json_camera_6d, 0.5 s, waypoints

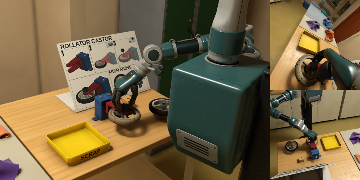R -37 61 1264, -5 90 44, -93 12 -34, 24, tips 13 28 123, 24 67 125, 5 67 125, -10 42 56, -22 42 51. Base. Camera 1538, 5 -90 -44
{"arm": {"position": [-0.037, 0.061, 1.264], "rotation": [0.358, 0.431, -0.828, -0.932, 0.115, -0.343], "gripper": 0.024, "thumb": [0.013, 0.028, 0.123], "index": [0.024, 0.067, 0.125], "middle": [0.005, 0.067, 0.125], "ring": [-0.010, 0.042, 0.056], "little": [-0.022, 0.042, 0.051]}, "base": [0.000, 0.000, 0.000]}

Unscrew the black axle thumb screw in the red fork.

{"arm": {"position": [-0.036, 0.063, 1.264], "rotation": [0.967, 0.153, -0.206, -0.252, 0.415, -0.874], "gripper": 0.009, "thumb": [0.018, 0.059, 0.111], "index": [0.022, 0.051, 0.120], "middle": [0.006, 0.052, 0.118], "ring": [-0.010, 0.043, 0.056], "little": [-0.021, 0.041, 0.051]}, "base": [0.000, 0.000, -0.001]}
